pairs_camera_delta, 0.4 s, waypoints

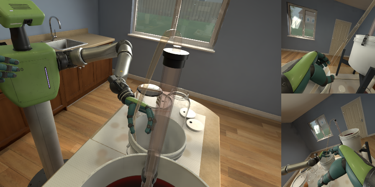R -366 -86 422, 55 4 83, 81 21 -55, 96, tips 15 -12 123, 21 106 124, 4 106 125, -13 107 122, -28 104 102. L -2 129 557, -2 91 -41, -97 9 23, 37, tips 15 -21 124, 21 -73 125, 4 -73 125, -12 -73 121, -28 -75 109. Camera 689, 11 -85 -51

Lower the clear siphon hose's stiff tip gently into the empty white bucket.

R: position x=+0 y=+0 z=+0 | L: position x=-4 y=-36 z=+17 grip=+28 thumb thumb_x=+0 thumb_y=+14 thumb_z=+0 index index_x=+0 index_y=-14 index_z=+0 middle middle_x=+0 middle_y=-15 middle_z=+0 ring ring_x=+0 ring_y=-15 ring_z=+0 little little_x=+0 little_y=-14 little_z=+0
